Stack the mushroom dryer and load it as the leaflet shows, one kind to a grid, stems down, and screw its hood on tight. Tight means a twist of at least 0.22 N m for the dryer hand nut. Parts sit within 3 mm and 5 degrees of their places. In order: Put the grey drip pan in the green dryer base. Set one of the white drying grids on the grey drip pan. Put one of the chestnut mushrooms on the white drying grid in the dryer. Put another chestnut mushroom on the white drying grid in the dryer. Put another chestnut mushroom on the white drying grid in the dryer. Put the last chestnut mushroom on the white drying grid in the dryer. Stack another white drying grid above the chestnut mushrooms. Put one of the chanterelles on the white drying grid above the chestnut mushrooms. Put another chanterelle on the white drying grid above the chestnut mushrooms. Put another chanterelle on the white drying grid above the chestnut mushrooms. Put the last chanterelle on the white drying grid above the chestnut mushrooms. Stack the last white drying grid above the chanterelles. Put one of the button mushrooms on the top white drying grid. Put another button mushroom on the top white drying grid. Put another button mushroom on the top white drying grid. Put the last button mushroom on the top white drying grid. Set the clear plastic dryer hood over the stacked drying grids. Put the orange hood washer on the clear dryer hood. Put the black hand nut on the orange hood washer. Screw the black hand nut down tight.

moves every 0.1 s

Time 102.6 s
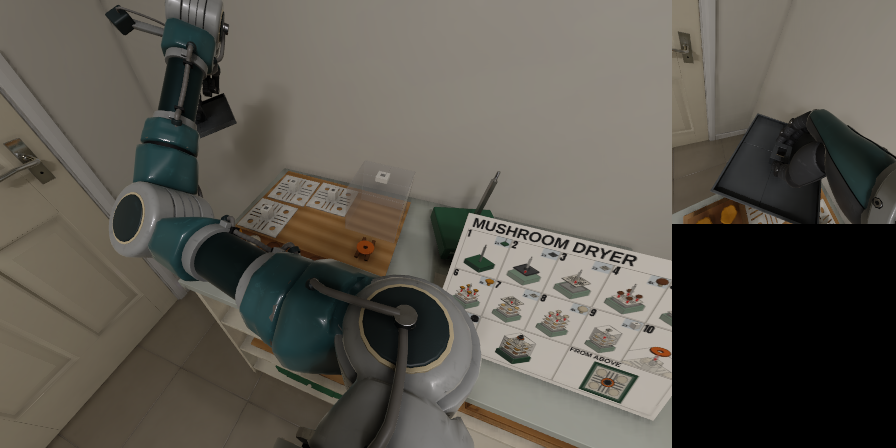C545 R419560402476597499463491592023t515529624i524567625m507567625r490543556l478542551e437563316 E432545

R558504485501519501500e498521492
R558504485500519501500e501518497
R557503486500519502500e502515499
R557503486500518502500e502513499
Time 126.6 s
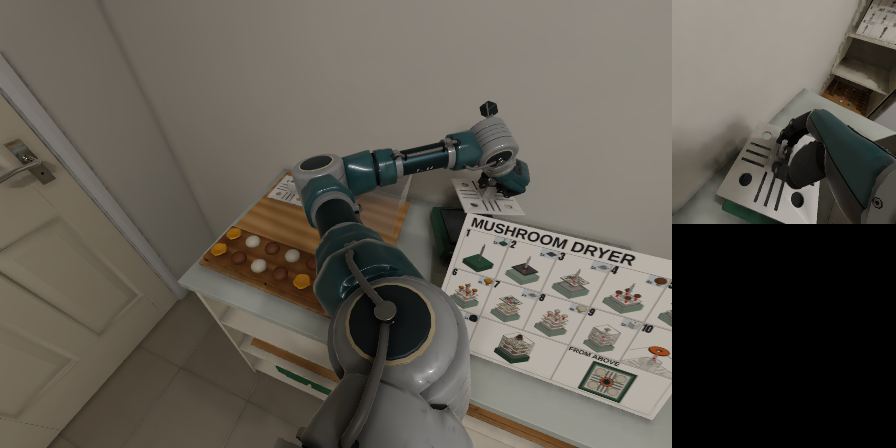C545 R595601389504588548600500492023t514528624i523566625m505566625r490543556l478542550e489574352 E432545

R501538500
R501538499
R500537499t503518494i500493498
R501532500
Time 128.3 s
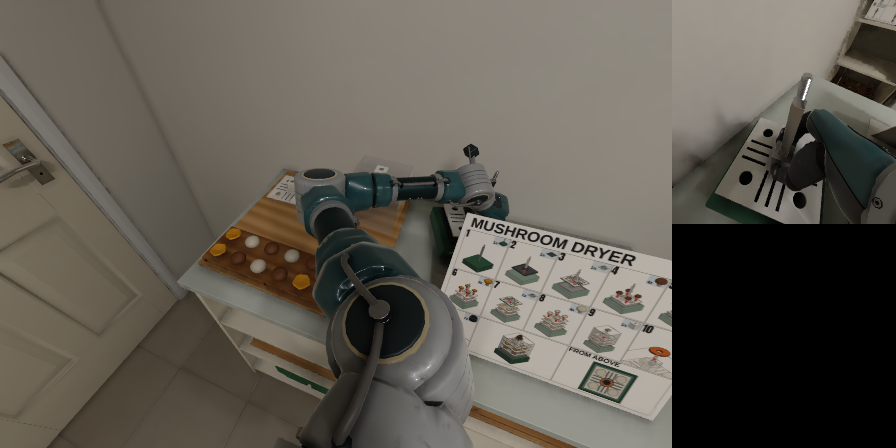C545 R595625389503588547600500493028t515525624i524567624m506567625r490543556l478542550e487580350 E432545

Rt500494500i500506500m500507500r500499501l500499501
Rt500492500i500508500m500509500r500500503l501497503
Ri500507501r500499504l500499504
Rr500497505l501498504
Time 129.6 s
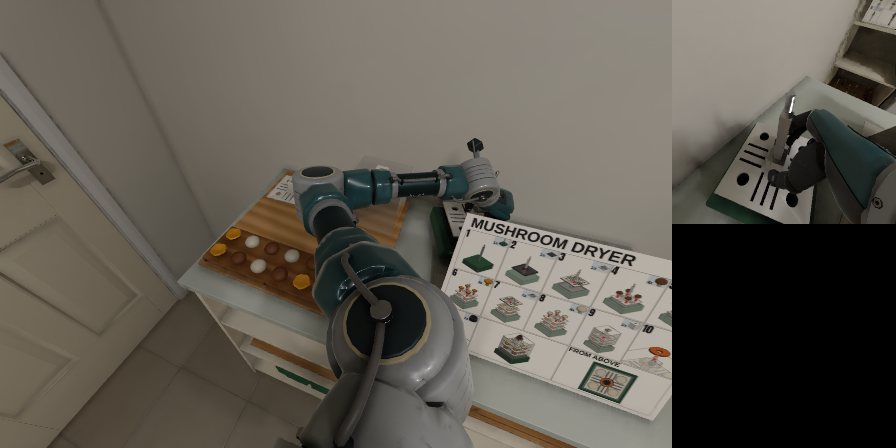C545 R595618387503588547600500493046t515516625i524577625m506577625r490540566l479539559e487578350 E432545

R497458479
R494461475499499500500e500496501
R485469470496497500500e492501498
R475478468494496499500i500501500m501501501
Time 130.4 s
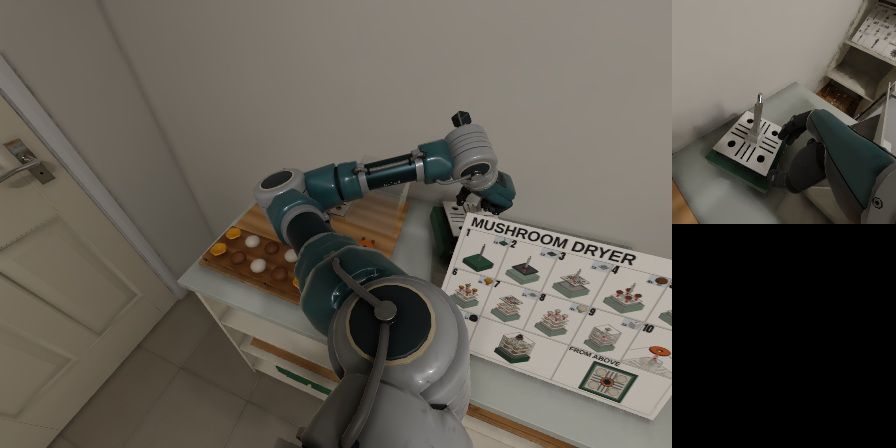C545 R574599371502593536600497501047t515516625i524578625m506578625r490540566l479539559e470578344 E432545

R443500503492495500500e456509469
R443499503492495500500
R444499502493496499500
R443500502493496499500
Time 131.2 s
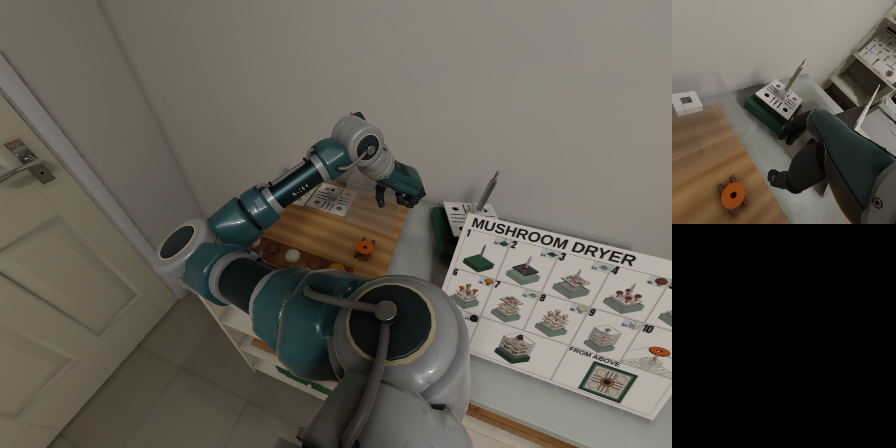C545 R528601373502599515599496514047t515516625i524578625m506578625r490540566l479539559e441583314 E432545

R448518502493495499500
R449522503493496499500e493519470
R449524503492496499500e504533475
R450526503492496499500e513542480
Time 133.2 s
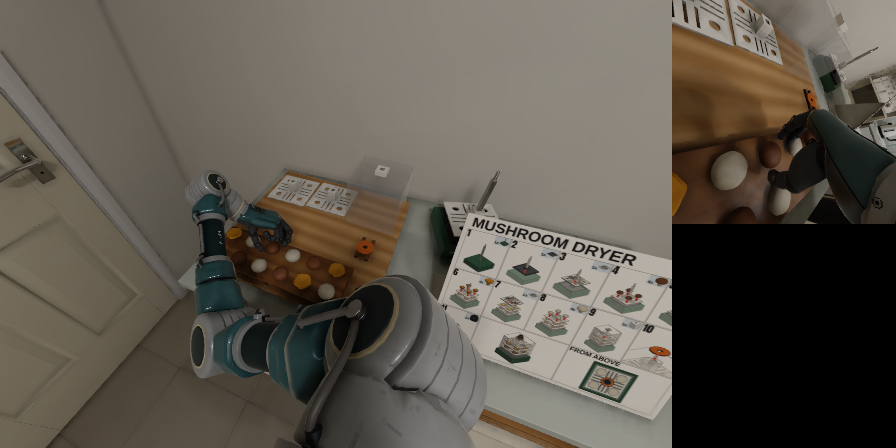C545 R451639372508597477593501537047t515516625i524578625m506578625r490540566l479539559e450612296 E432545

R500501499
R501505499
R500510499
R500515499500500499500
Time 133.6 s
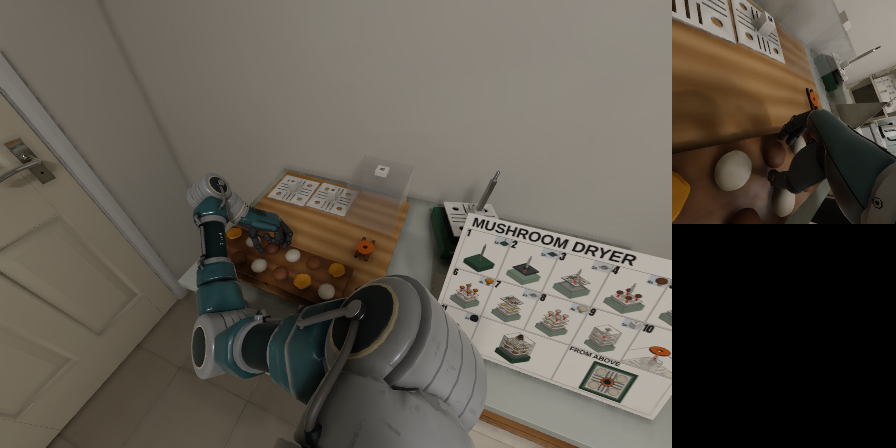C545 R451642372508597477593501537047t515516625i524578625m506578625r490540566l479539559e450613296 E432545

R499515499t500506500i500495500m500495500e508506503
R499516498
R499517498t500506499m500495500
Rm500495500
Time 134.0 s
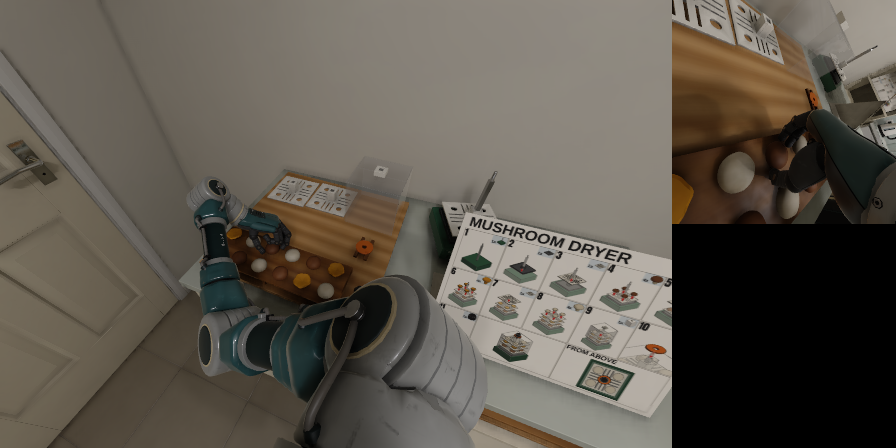C545 R450643374510597480593498537042t514518625i523577625m506573625r490540566l479539559e451614299 E432545

Rm500495500
Rt501505500m500495500
R500514497m500498500
R500511497t502500500m500501500
R500502497
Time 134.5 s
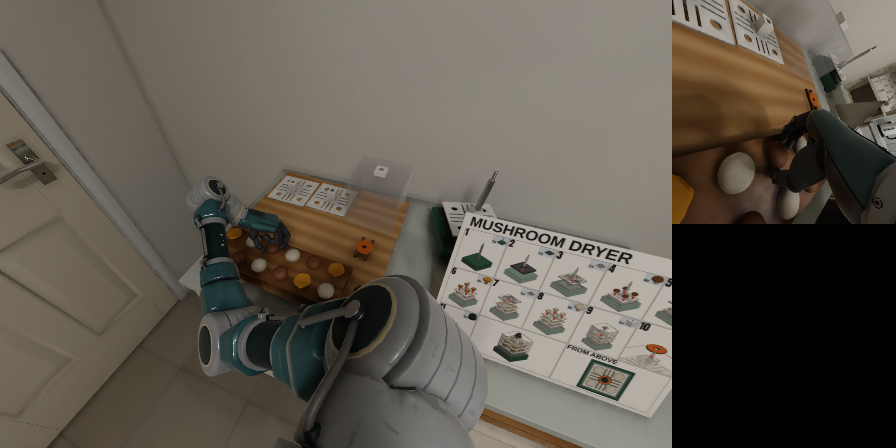C545 R451643373510597480593498537038t514520624i522576625m506569625r490540566l479539559e451614298 E432545

R500490497t502504499i501500500m500498499
R500480497t501508499i500498500m500495499r500500498l500500499e491491500
R501474497t501512498i500497499m500494498r500500497l501500497
R501480496i500496500m500495499
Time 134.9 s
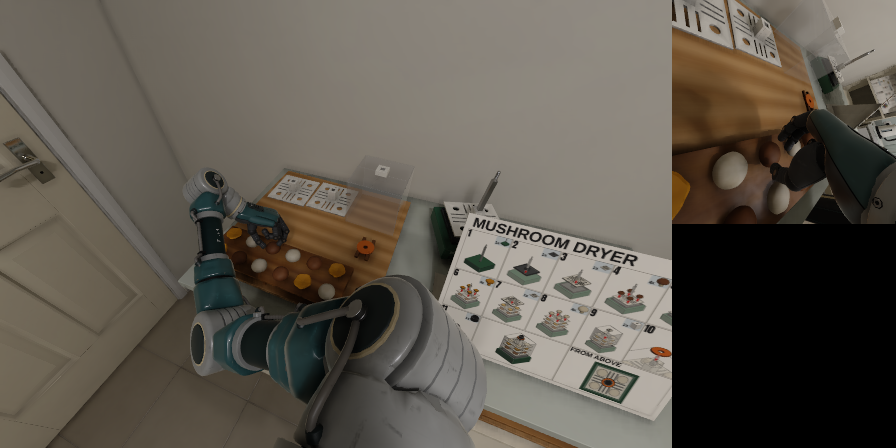C545 R451636372509597477593500537028t516527623i523574625m506565624r490540564l479539558e450611296 E432545

R501490498t499499501m500498501r500500502l500500502
Rt499498502i500497501m500498502
Ri500496500m500497501
Rt500503500i500496500m500495500
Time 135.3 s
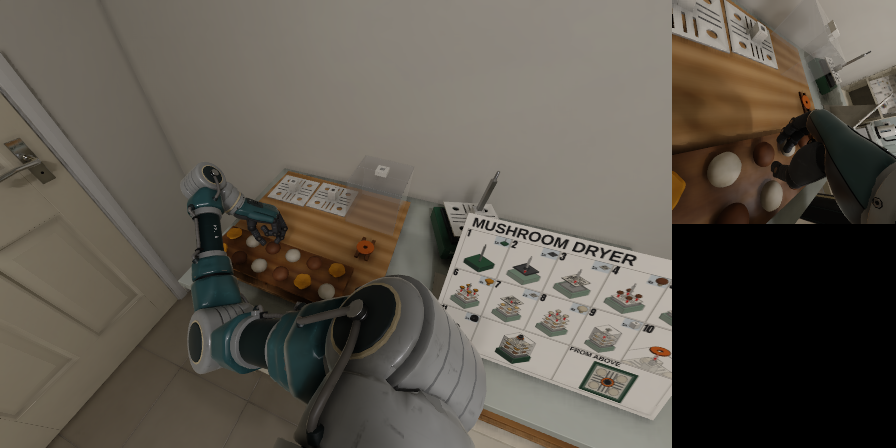C545 R451634372509597477593500537023t515528624i523570625m506562625r490540566l479539560e449611297 E432545

Rt500497500i500499500m500506500
Rt500491500i500506500m500514500
Rt500487500i500510500m500517500
hold
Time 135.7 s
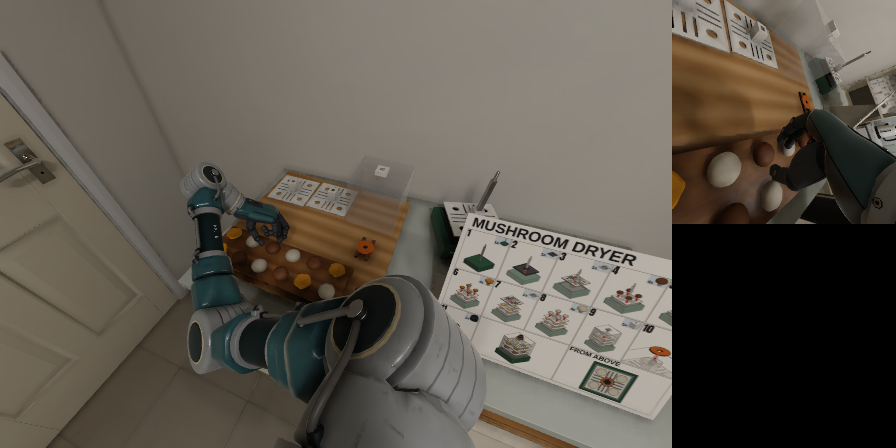C545 R451634372509597477593500537037t515521624i523574625m506573625r490540566l479539560e449611297 E432545

hold
hold
hold
hold
R501503499
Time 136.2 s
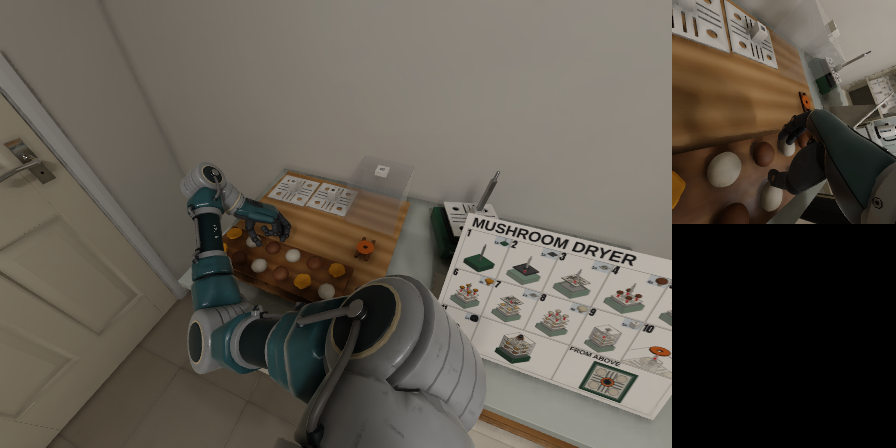C545 R451634372509597477593500537047t515516624i523578625m506578625r490540566l479539560e449611297 E432545

R501508499
R501514498
R500518498
R501520498e508508499
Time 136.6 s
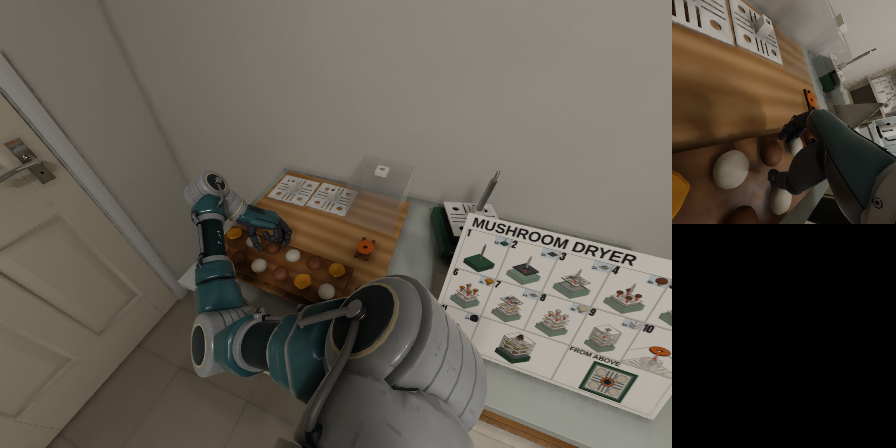C545 R451640372509597477593500537047t515516624i523578625m506578625r490540566l479539560e450612296 E432545

R501520499t500504500i500497500m500497500e509508500
R501516499t500506500i500495500m500495500
R500516498m500495500
R499517498t500504500m500495500
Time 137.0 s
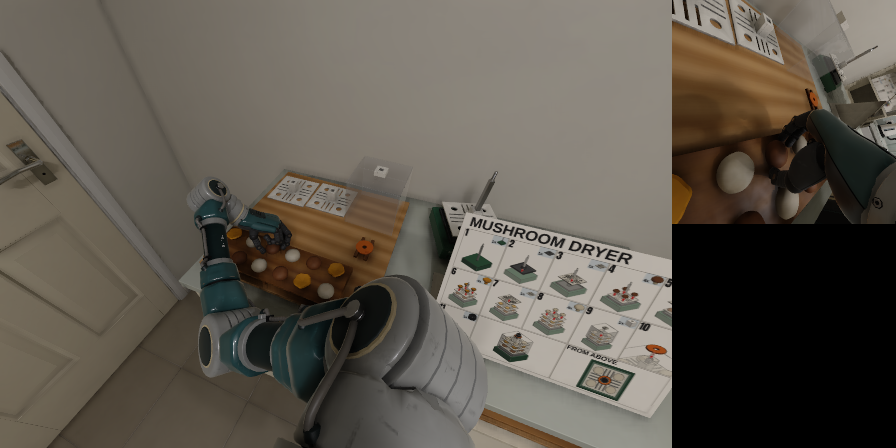C545 R451643374510597480593498537040t514519624i522575625m506573625r490540566l479539560e451614298 E432545

R499517497498499501500m500495500
Rt501504500m500495500
R500516497m500495500
R500513497t501504500m500499500
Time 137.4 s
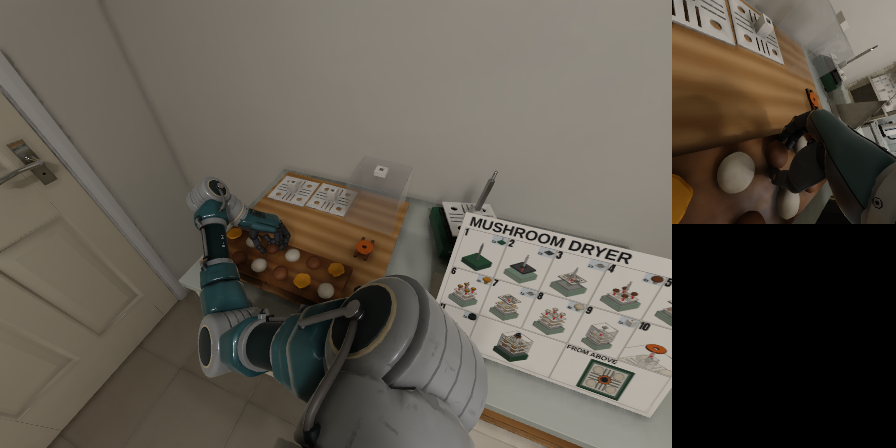C545 R451643374510598480593498537038t514519624i522576625m506568626r490540566l479539560e451614298 E432545

R500508497t501500500
R500496497t501503500i502500501m500498499
R500485497t501508499i501498500m500495498r500500498l500500498
R500476498t501512498i500496499m500493498r500500497l501500497e491490501
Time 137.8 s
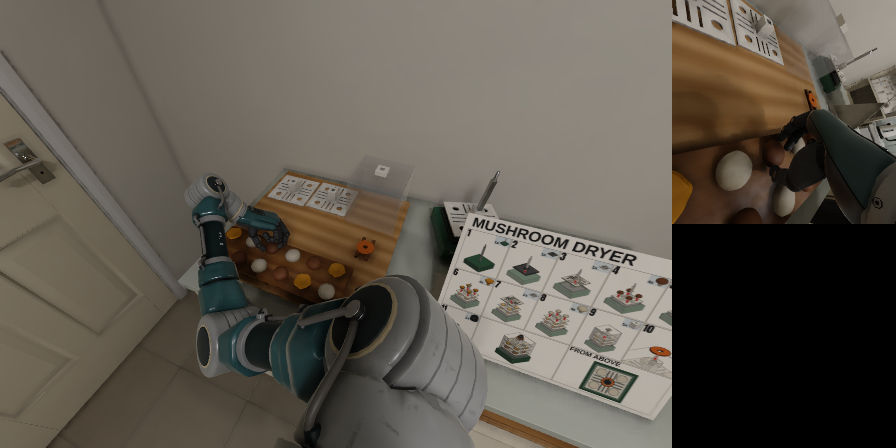C545 R451641372510597478593499537034t515522624i523575625m506566625r490540566l479539559e451614297 E432545

R501475497i500496499
R501485497500500501500t500507499i500496500m500496500r500500497l501501497
R501495498t499498502i501498501m500499502r500500503l500500502
R501499499t499498502i501498501m500498502
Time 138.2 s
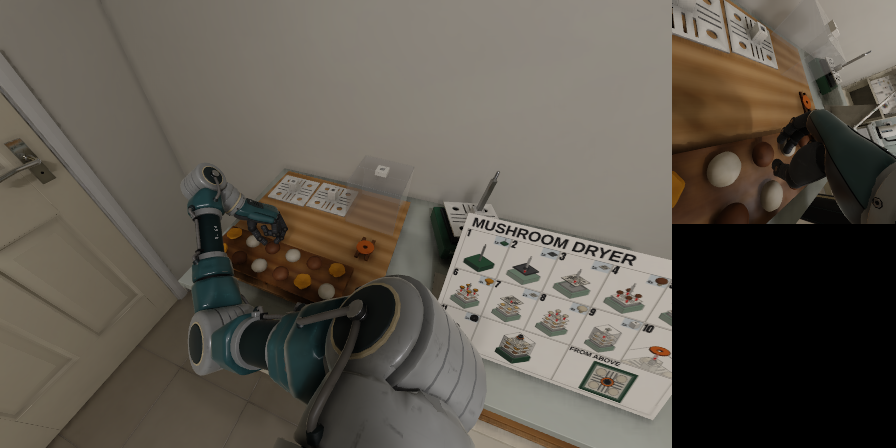C545 R451634372509597478593500538021t515530624i524570625m506561625r491540564l479539558e449611297 E432545

Rt500500501i500497500m500497501
Rt500504500i500495500m500495500l500500501
Rt500505500i500495500m500494500
Rt500497500i500498500m500506500
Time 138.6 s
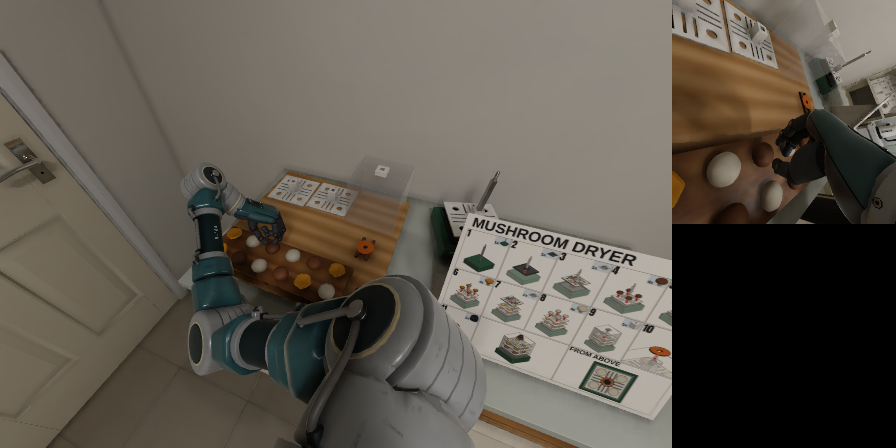C545 R451634372509597478593500538012t515533624i524565625m506555626r490540566l479539559e449611297 E432545

Rt500490500i500506500m500516500
Rt500484500i500512500m500517499
Rt500487500i500511500m500515500
hold
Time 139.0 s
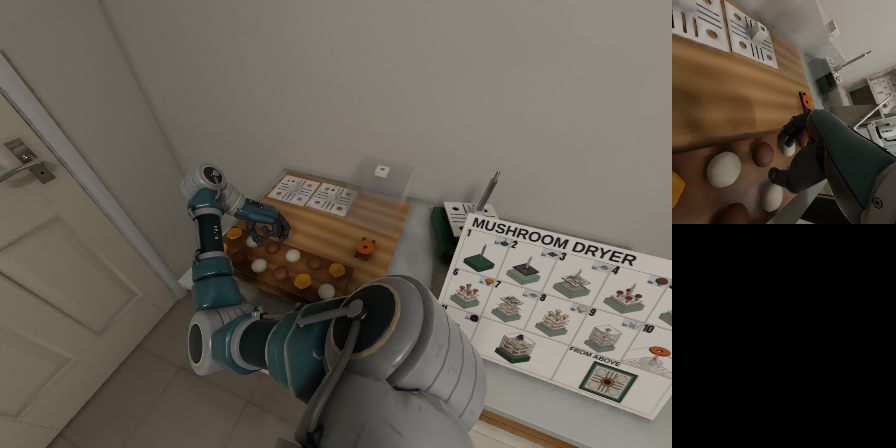C545 R451634372509597478593500538044t515517624i524576625m506576625r490540566l479539559e449611297 E432545

hold
Rm500501500
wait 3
Ri500501500
Rt500494501i499508501m500492497
Rt500485501i496518501m499477482
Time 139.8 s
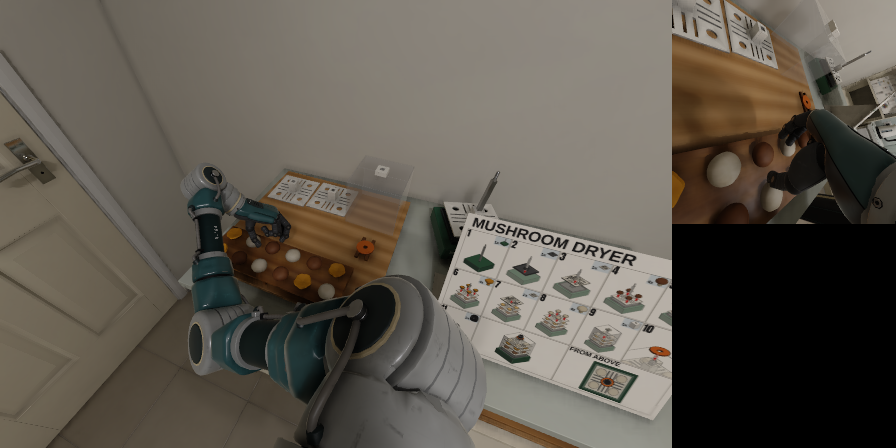C545 R451634372509597478593500538051t515512625i523583626m506572623r490540566l479539559e449611297 E432545

Rt500478500i494520500m499469463
Rt500479498i494516498m500476459
Ri495510497m501490470
Rm501499487
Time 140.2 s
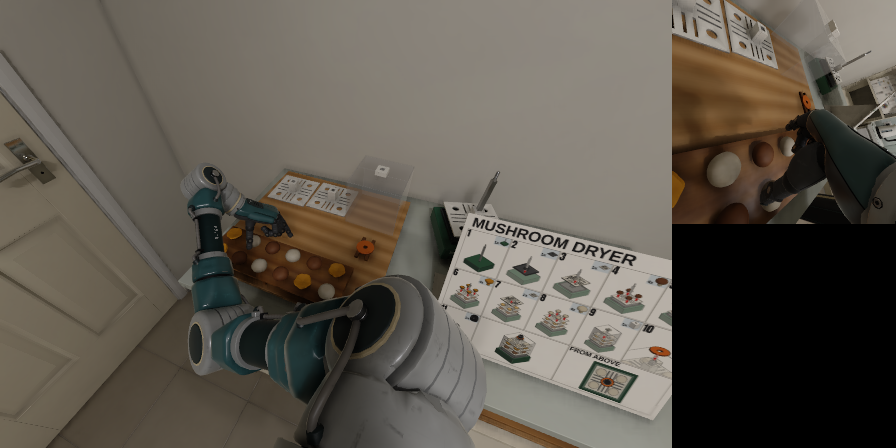C545 R451634372509597478593500538070t515489623i516604624m506543577r490540566l479539559e449611297 E432545

Ri499503499m501500495
Rm500500498
Rt500506501i500492501
R501500499t500512502i500488502
R501501499t500514500i500488501
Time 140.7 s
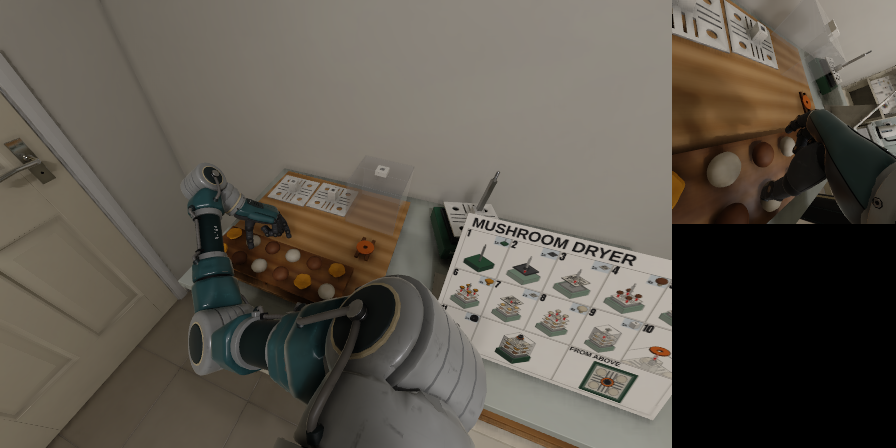C545 R451634372509597478593500538058t515497625i515596625m506544575r490540566l479539559e449611297 E432545

R501503498t500512496i500488494
R500504498t500510491i500488488
R500504498t501512483i501489483
R501504499t501509491i500497496
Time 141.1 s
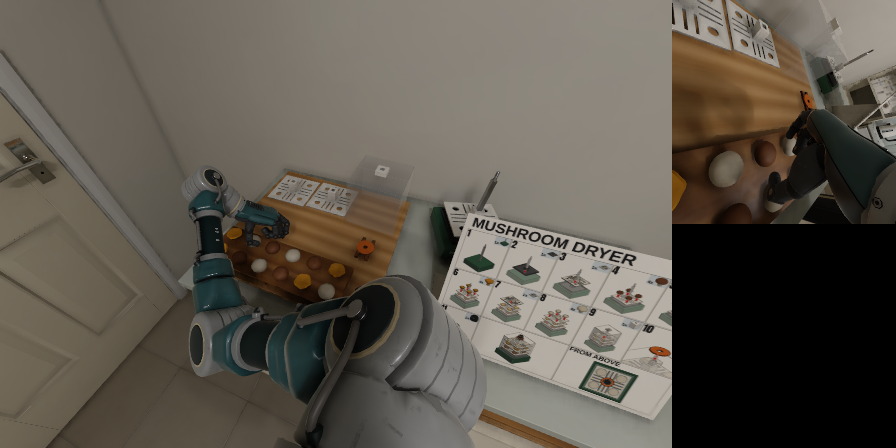C545 R451636371509597478593500538033t516513612i516579611m506544575r490540566l479539559e450612296 E432545

R501504499t499504499i500497499m500500498r500500498l500500499
Rt499500498i499500498m501500500r499500500l500501500
R501501498t499501498i500497497m500500499r500500499
Rt500504497i500496498m500500498r500500498l500500498
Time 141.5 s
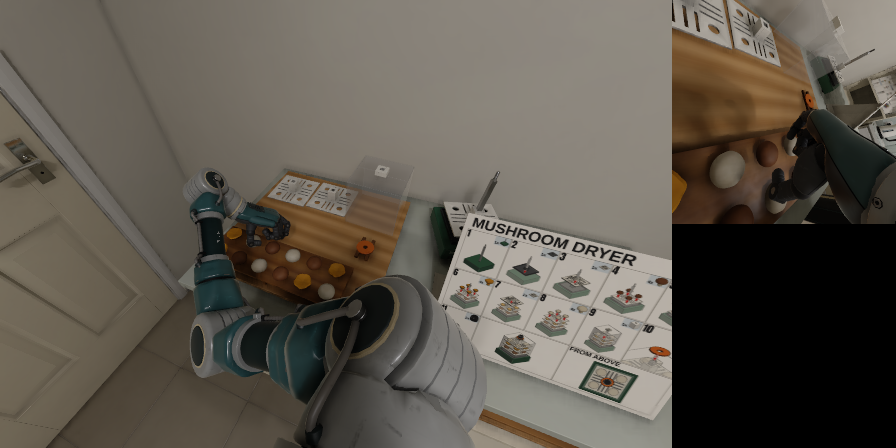C545 R451637371509597478593500538030t515516610i516578610m506544573r490540565l479540559e450612296 E432545

Rt500506499i501494499m500500497r500500497l501500497
Rt501499499i500502499m500500501r500500501l500499501
Rt500499499i500501498r500500502l500500502
R500502499t500497498i500504498l500500502
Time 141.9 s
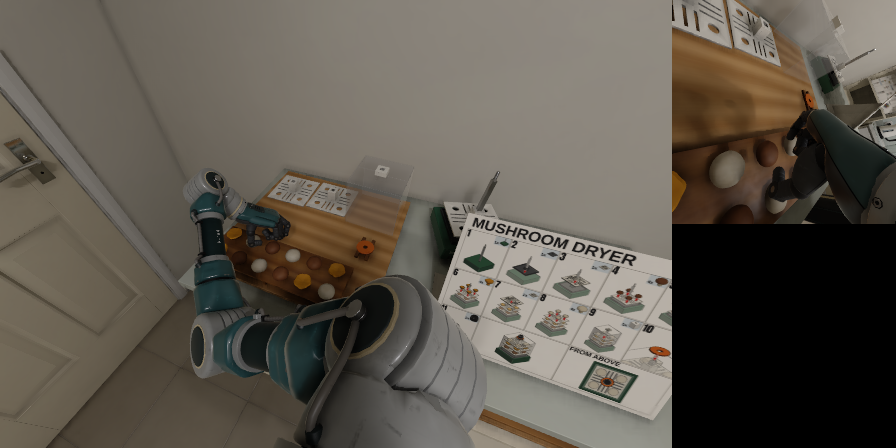C545 R451637371509597478593500538028t516517608i516576608m506544574r490540565l479539559e450612296 E432545

R500507499m500500501
R500515499e506505502
R500519499t501503499i500498500e508507503
R500518500t501506499i500495500
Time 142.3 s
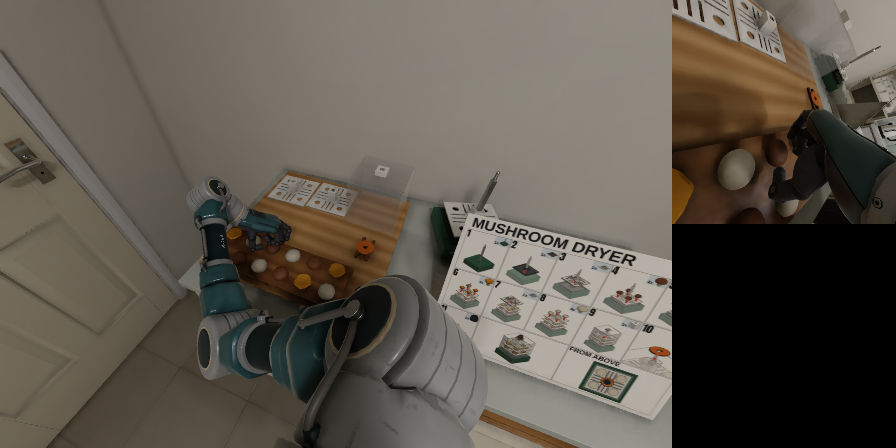C545 R451644372509597478593500538027t516518607i516577607m506544574r490540566l479539559e452614296 E432545

R500513499500500500500
R501506499i501495500
Ri500495500
Rt500497500i500499500
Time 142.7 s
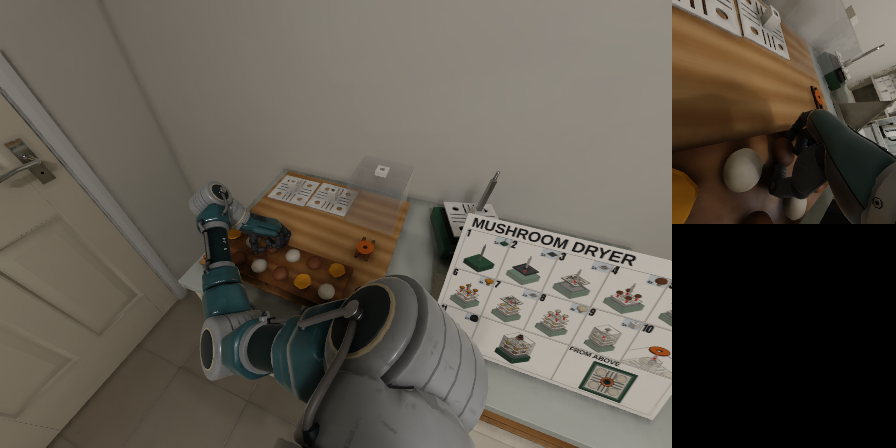C545 R451646372509597478593500537022t517521606i517572608m506544574r490540566l479539559e453615296 E432545

Rt500501499i500498499m500500499r500500499l500500499
R500497499t500504499i501496498m500500497r500500497l500500497
R500492498t500505499l501500497
R500481498t500506499i501494499m500500497r500500497
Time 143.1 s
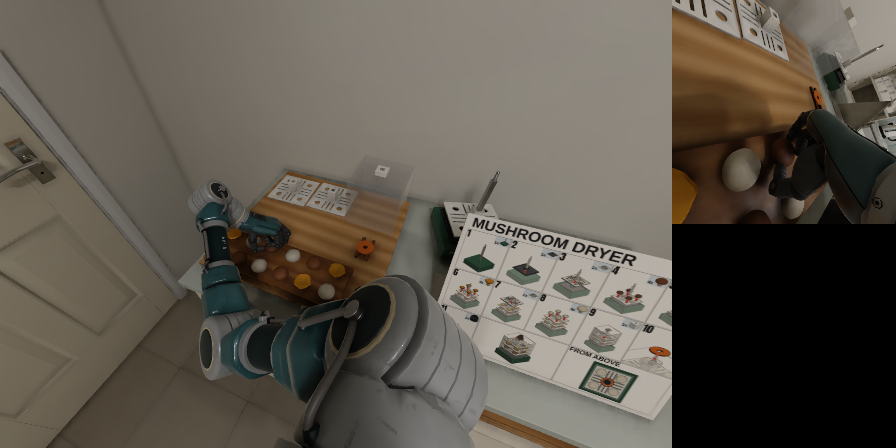C545 R451645371509597478593500538022t516521606i517572607m506544571r490540563l479539557e452615296 E432545

R501473498t501507499m500500497r500500497l501501498e491490503
R501472499i501493498m500500497l501501498e490488504
R501477499t501507498m500500497r500500497l500500498
R501486499m500500497l500500498
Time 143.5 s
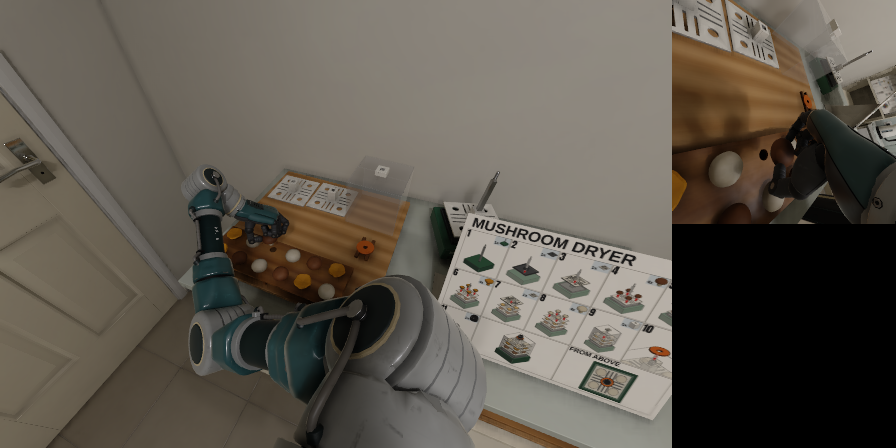C545 R451635372509597478593500538022t517521607i517572608m506544568r490540560l479540554e449611297 E432545

Rm500500497r500501497l500500498
hold
R500499498t500507498m500500497l500501498
Rm500501498r499501499
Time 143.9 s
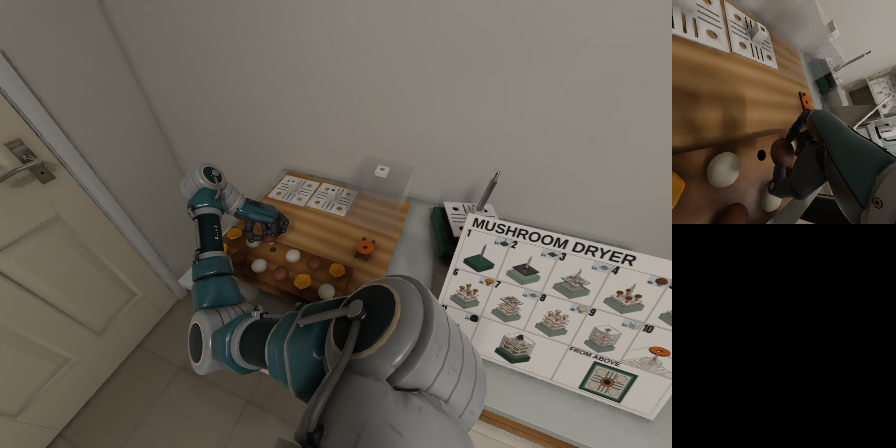C545 R451634372509597478593500538022t517521607i517572608m506544564r491541557l479541552e449611297 E432545

R500499499e489490496
R501499499e479480490
Rm500501499r500501499l500501500e474473487
Re475470488
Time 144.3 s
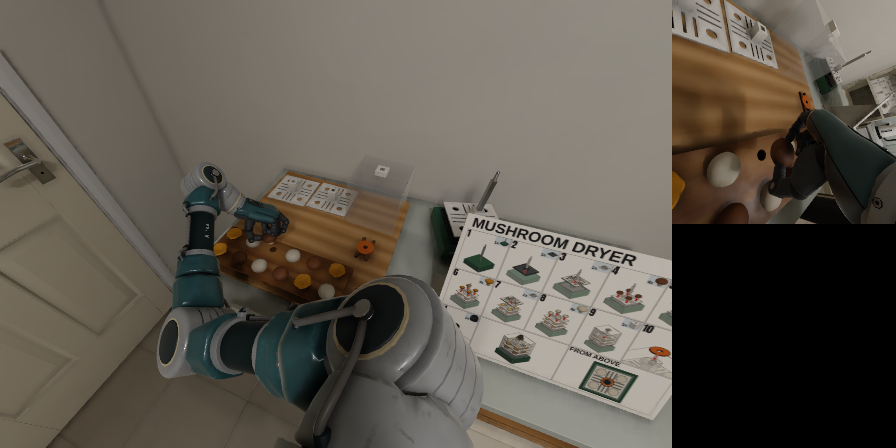C545 R451634372509597477593500537022t517521607i517572608m506545563r490542556l478542551e443605293 E432545

R501499499500500499500e476467491
Re478465493
Re481465495
Re484465497
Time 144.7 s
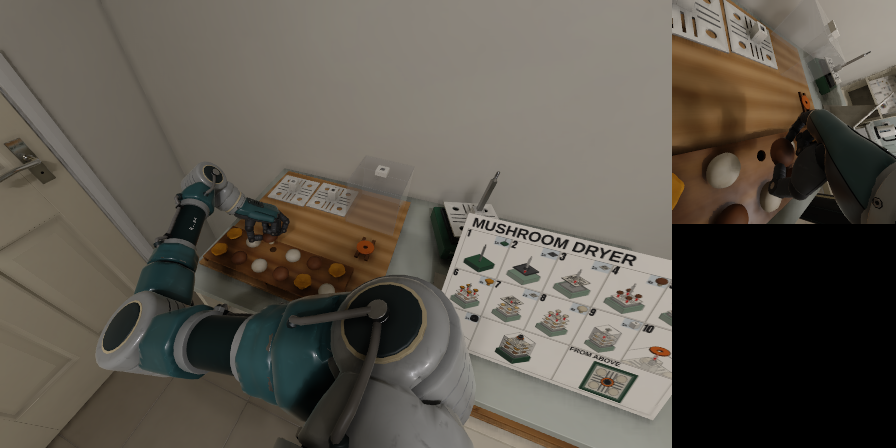C545 R451634372509597477593500537023t517521607i517572608m506546562r490542556l478542551e434591289 E432545

R501499498e486465499
Re488464501
Re490463504
Re492461506
